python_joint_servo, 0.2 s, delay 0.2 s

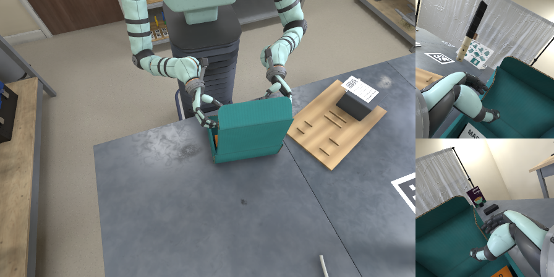R joints 22 12 -26 111 -7 -56 132, 565 -62 927, 66 71 -25, 73 -68 -1, 45, tips 13 10 104, 18 67 106, 3 68 105. L joints 26 32 -30 113 0 -53 145, 571 112 926, 62 -74 -26, -77 -64 0, 46, tips 13 -10 104, 18 -68 105, 4 -69 105. Torso joints 227. Base. Camera 928 -170 1483, -47 9 -88, 22 97 -2
right.servo_j([0.390, 0.211, -0.446, 1.942, -0.115, -0.980, 2.308])
right.gripper.move(0.045)
right.move_thumb(0.013, 0.010, 0.104)
right.move_index(0.018, 0.067, 0.106)
right.move_middle(0.003, 0.068, 0.105)
left.servo_j([0.452, 0.553, -0.531, 1.971, -0.003, -0.923, 2.531])
left.gripper.move(0.046)
left.move_thumb(0.013, -0.010, 0.104)
left.move_index(0.018, -0.068, 0.105)
left.move_middle(0.004, -0.069, 0.105)
torso.move(0.227)
base.move(0.000, 0.000, 0.000)

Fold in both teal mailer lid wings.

right.servo_j([0.357, 0.221, -0.472, 1.954, -0.155, -0.964, 2.337])
right.gripper.move(0.044)
right.move_thumb(0.013, 0.009, 0.104)
right.move_index(0.019, 0.067, 0.105)
left.servo_j([0.412, 0.547, -0.535, 1.984, -0.042, -0.903, 2.534])
left.move_index(0.018, -0.068, 0.106)
